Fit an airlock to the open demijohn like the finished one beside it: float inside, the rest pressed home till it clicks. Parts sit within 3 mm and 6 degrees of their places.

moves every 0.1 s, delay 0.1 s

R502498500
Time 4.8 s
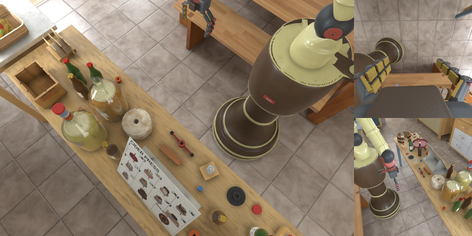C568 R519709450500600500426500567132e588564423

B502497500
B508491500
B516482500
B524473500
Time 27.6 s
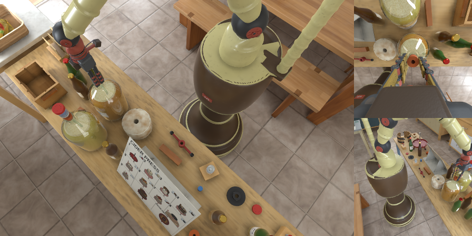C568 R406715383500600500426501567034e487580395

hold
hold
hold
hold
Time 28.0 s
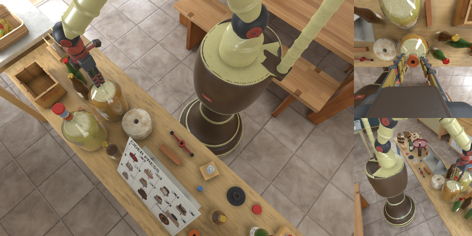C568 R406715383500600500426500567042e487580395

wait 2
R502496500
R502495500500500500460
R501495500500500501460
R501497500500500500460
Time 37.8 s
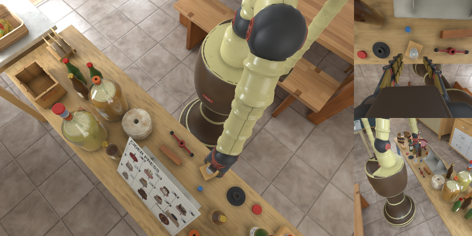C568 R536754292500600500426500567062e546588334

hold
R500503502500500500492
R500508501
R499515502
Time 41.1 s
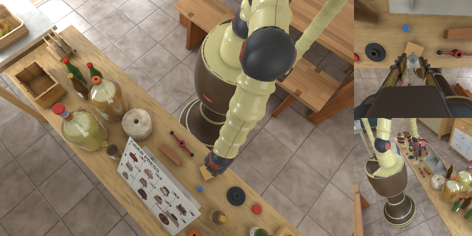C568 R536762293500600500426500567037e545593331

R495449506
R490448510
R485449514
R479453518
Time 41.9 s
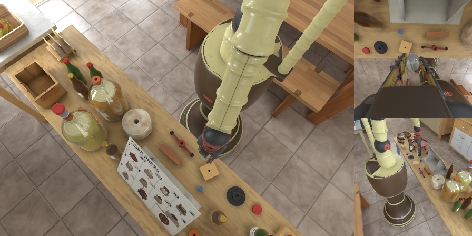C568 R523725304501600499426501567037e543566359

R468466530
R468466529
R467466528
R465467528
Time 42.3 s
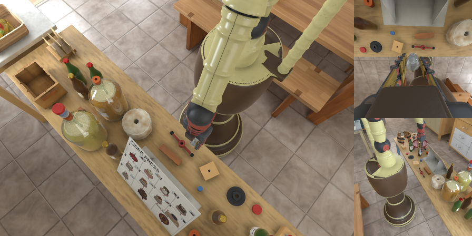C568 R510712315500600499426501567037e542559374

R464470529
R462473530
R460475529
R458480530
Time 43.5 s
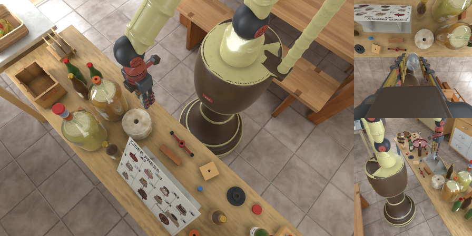C568 R461689349501600499426501567037e531555390

R456489529
R455490529
R455492528
R455494528
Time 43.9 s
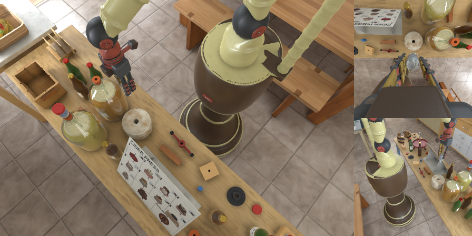C568 R443685360501600499426501567037e522557392

R455496528
R454498528
R455501527
R460506524
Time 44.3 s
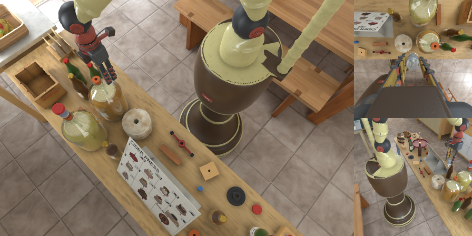C568 R424684372501600499426501567037e509562394

R466508521
R473508517
R479506513
R484504510
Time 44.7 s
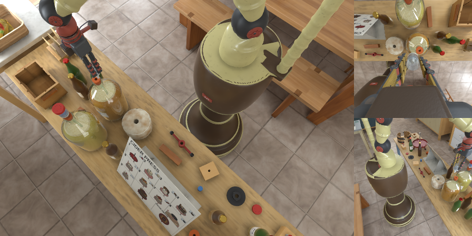C568 R410688380501600500426501567037e500568396

R489502507
R495501504
R499499502
hold
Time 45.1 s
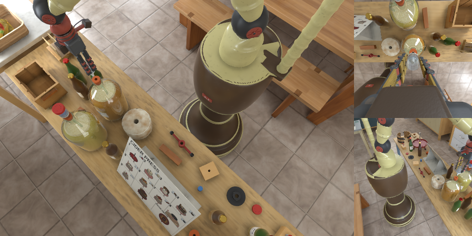C568 R406690382500600500426500567037e497570397

hold
hold
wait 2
R503498499
hold
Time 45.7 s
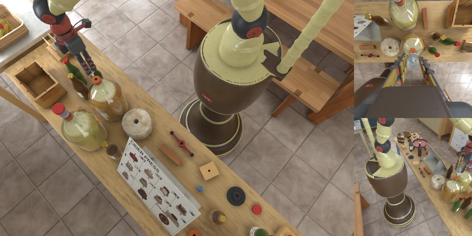C568 R405690382500600500426500567037e497570397

R503498499
hold
hold
hold
R502501501
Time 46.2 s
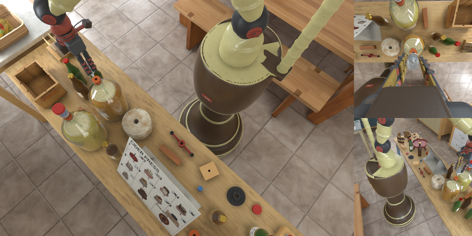C568 R406690382500600500426500567037e497570396

R502503501
R503507502
R502509502
R502512502
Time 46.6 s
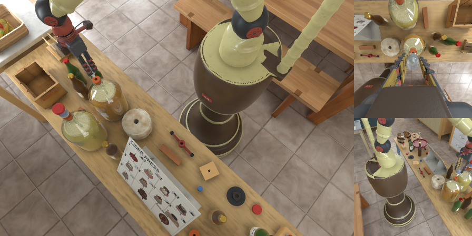C568 R406693383500600500426500567037e496571397

R501511502
R501511501
R501510500
R501508500
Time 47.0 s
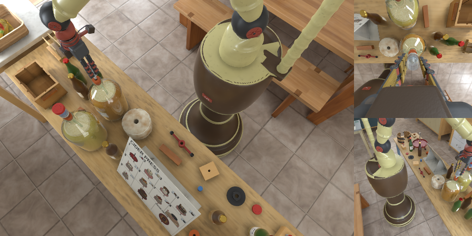C568 R406698383500600500426500567037e494573396

R501506501
hold
R501500501
hold
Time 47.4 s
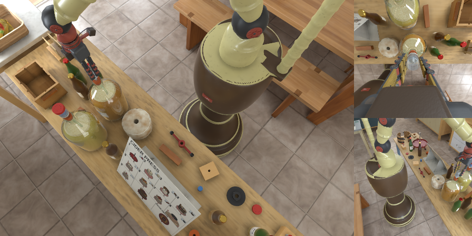C568 R406700383500600499426501567037e493574396

hold
R501500501
R502501500
R502502500
R502502500
R501503500
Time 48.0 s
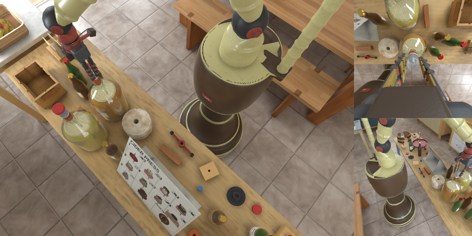C568 R406701383500600500426500567037e493574396

R501504500
R501505500
R502505500
R502507500
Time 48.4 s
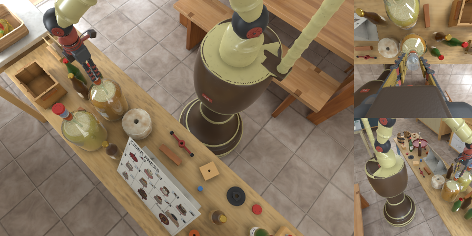C568 R406702383500600500426500567037e492575396

R501508501
R501509501
hold
R502510501
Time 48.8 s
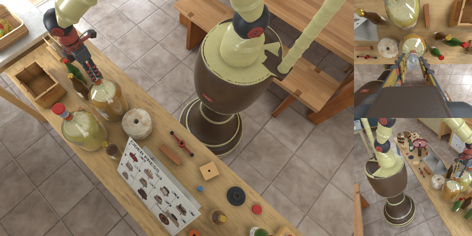C568 R406702383500600500426501567037e491576396

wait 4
R501508501
R501506501
R502503501
R502500501
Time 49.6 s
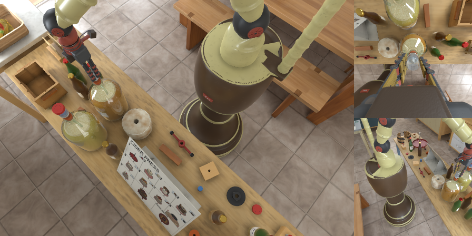C568 R406703383501600500426501567037e491575396

R502498501
R502496501
hold
hold
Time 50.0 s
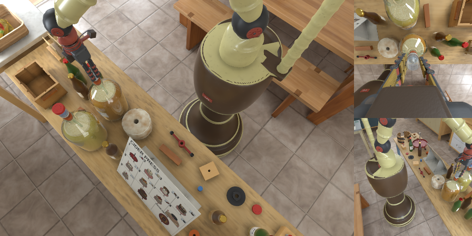C568 R406702383501600500426501567037e492575396

hold
R502497500500500500514
R502498500500500500513
hold
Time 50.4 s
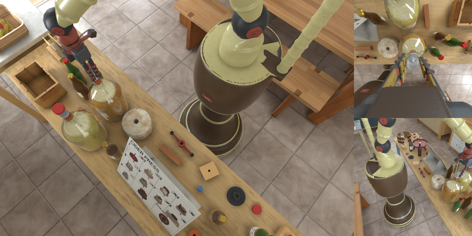C568 R406702383500600499426501567037e493574396

hold
hold
hold
hold
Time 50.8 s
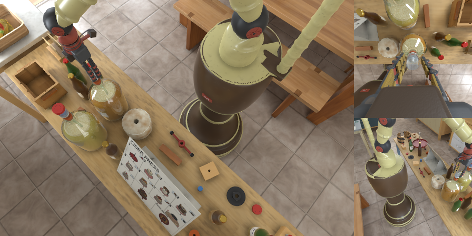C568 R406702383500600500426500567050e493574396

hold
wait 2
R502493500
R502486500
R502479500
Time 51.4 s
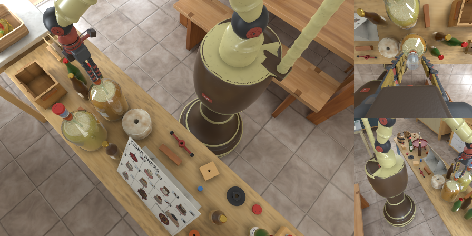C568 R406700383500600500426500567050e494573396

R503475500
R507470497
R513467491
R525472482
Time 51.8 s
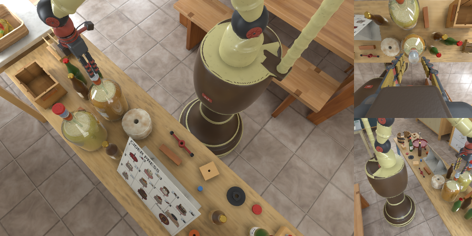C568 R408689381500600500426500567050e499568396

R535480474
R541492469
R543500468
R542507470
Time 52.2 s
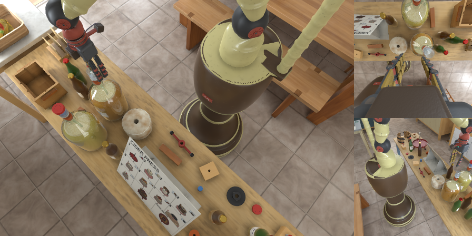C568 R423685370499600500426500567050e511562393

R541508471500500499494
R542509470
R542509469499500500500
R543509469499500500504
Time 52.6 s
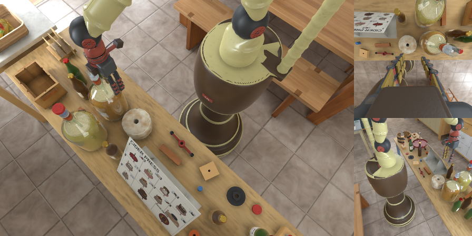C568 R437689359500600501426499567048e517560390

R542508469
R541508469
R540508470
R540507469
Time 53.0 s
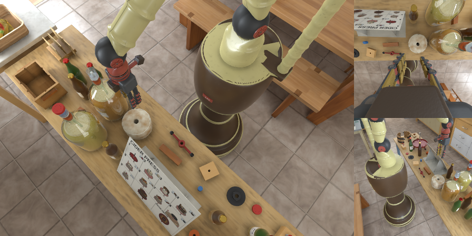C568 R456693344499600500426499567044e526558385

R540507470
R540508469
R540509469
R540513469
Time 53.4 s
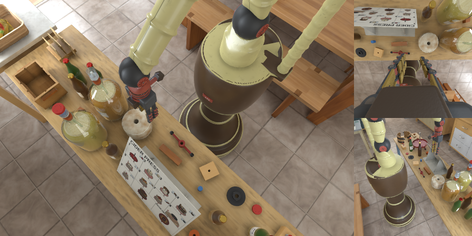C568 R472697331499600500426499567044e532558381

R538517469
R536521469
R533522468
R532524468
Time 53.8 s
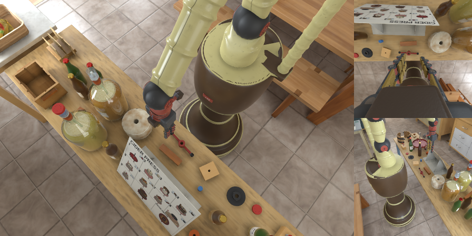C568 R486705318499600501426499567044e534561373

R531525468
R530527469
R528528469
R527528469
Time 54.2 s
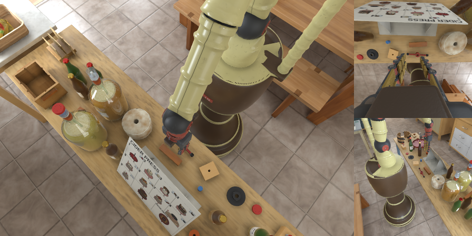C568 R499716304499600501426499567044e534566361

R526528468
R526527468
R527526468
R528527469
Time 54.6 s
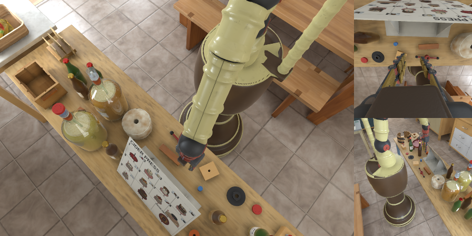C568 R510728291499600501426499567044e536575348

R528529470
R525534472
R521537474
R517541479
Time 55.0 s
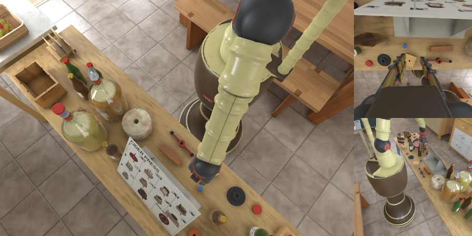C568 R520742279499600501426499567044e539586335

R513544483
R508543487
R504538490
R501532494
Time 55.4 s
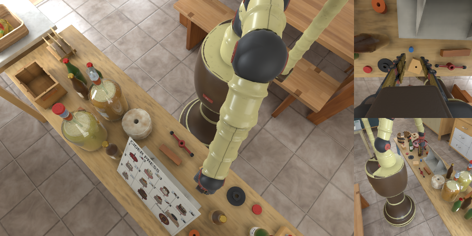C568 R524759272500600501426499567044e539600324

R501527497
R500520499
R500513499
R500506501
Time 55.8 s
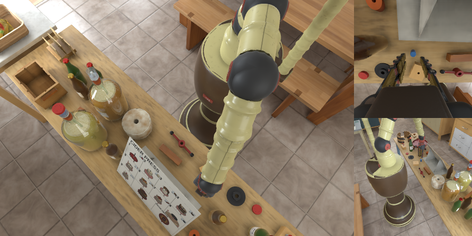C568 R524769271500600500426500567044e538607320

hold
hold
hold
hold
hold
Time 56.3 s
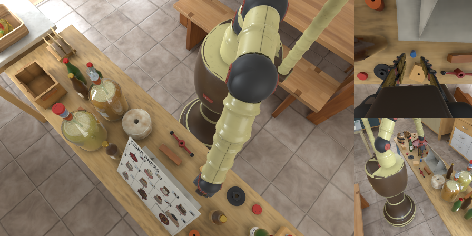C568 R524769271500600500426500567044e538608320

R498499501
R498498502
R499498502
hold
hold
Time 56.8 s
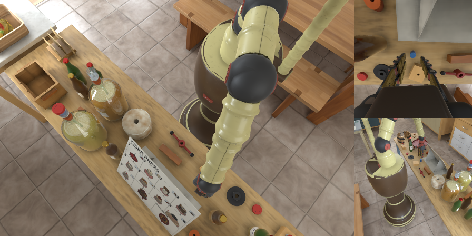C568 R524770271500600500426500567044e538608320

R500503501500500500494
R500508501
R500515502
R501519502500500500504
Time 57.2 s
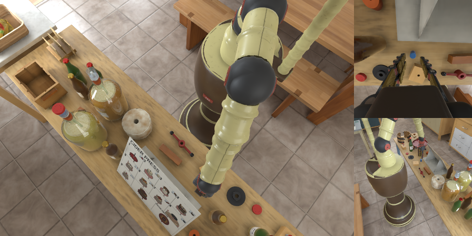C568 R524773271500600500426500567044e537611318

R501522502
R501521501
R500517502
R500512501
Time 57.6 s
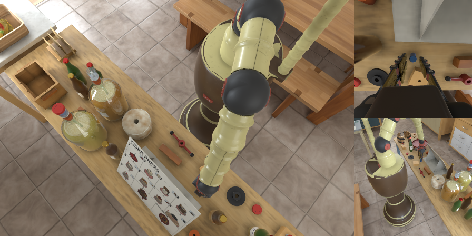C568 R524782271500600501426500567038e537618315

R500505501
R500500501499500500500
hold
hold
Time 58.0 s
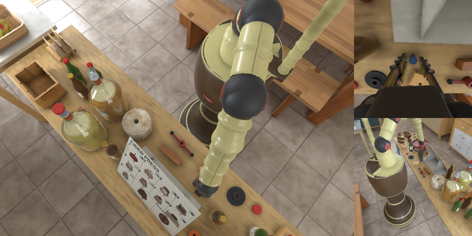C568 R524784271500600500426500567038e537620315

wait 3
R500499501
R499499500500500500479
hold
hold
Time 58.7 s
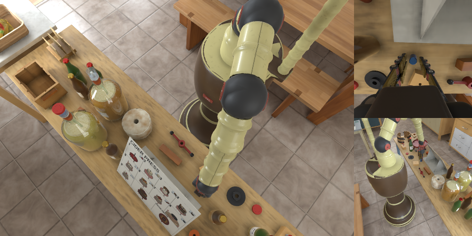C568 R524784271500600500426500567038e536620315

hold
hold
R500498501
hold
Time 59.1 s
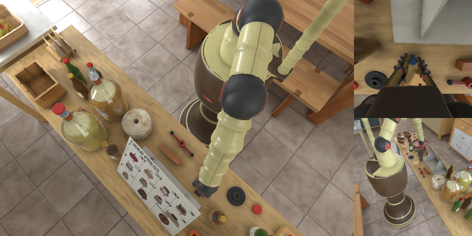C568 R524784271500600500426500567023e536620315

hold
R500498501500500500492
hold
hold
hold
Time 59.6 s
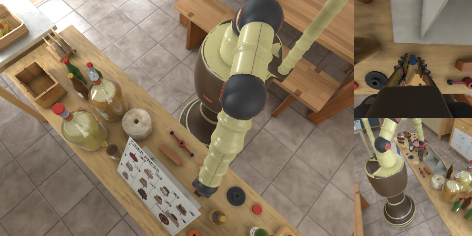C568 R524784271500600500426500567023e536620315

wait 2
R500493502
R500487502
R500479502
R500474502
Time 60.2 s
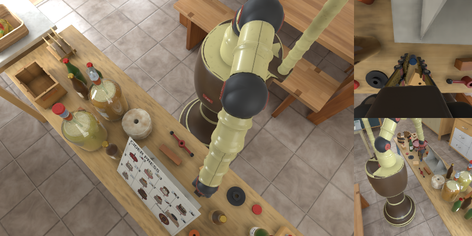C568 R524781271500600500426500567022e537617316

R501467501
R501462501
R500455503
R497451508
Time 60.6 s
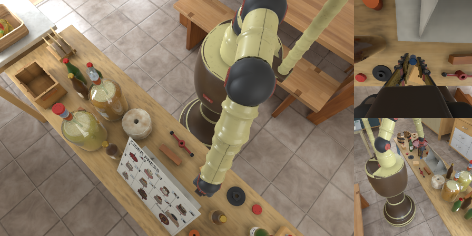C568 R524768271500600499426500567022e538605321

R493449512
R489450517
R485452521
R482455524
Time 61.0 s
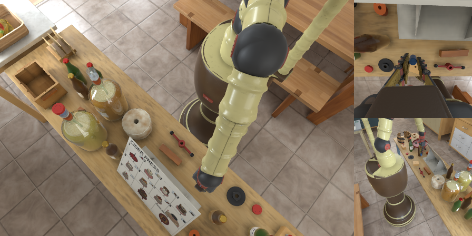C568 R521748276500600499426500567022e538589333

R481457527
R480459529
R479460530
R479461531
